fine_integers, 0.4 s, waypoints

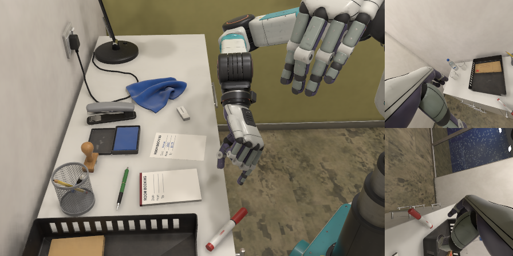R 455 -242 138, 57 -5 -82, 19 98 7, 26, tips 15 17 122, 15 80 123, 6 36 87, -9 31 78, -18 32 71. L 513 -88 482, 0 0 -100, -100 0 0, 93, tips 15 10 122, 21 -103 119, 4 -105 123, -13 -106 119, -28 -102 98. Camera 933 90 724, -57 -53 -63, -68 73 0
45518,-24154,13794,2777,25178,153,2604,1512,1708,12228,1542,7998,12294,626,3625,8680,-861,3110,7839,-1834,3221,7057,51317,-8847,48205,-22216,22210,9,9310,1500,969,12203,2125,-10342,11905,400,-10495,12289,-1255,-10559,11938,-2837,-10152,9841

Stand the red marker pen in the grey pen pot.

47631,-20628,5650,-485,24463,126,2518,1496,1736,12168,1545,7742,12299,627,3667,8706,-861,3110,7739,-1755,3234,7034,51331,-8863,48197,-22223,22214,13,9310,1500,969,12203,2125,-10342,11905,400,-10495,12289,-1255,-10559,11938,-2837,-10152,9841
